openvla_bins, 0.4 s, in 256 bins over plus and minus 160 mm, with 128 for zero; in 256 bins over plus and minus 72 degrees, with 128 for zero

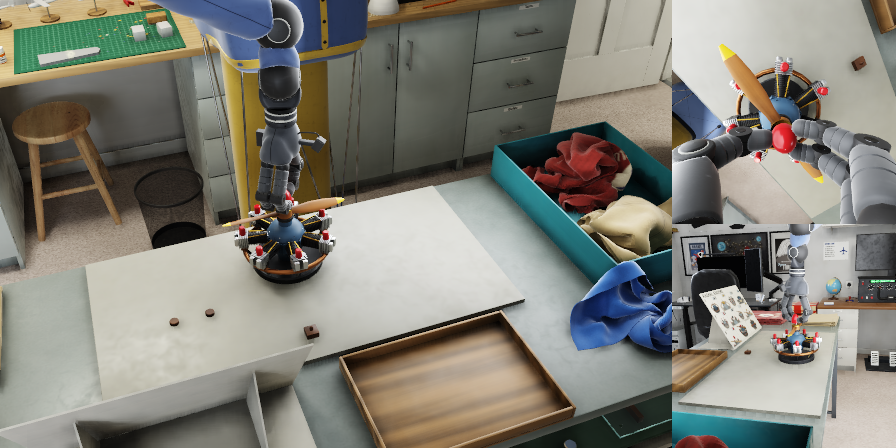R -104 -43 1423, -1 83 56, -30 53 -79, 18, tips 0 -23 158, 15 18 161, -15 18 160. Base. Camera 1014, -1 -78 -62

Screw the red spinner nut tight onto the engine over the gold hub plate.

128 131 131 128 128 128 6 128 128 129 128 128 127 128 128 128 128 128 128
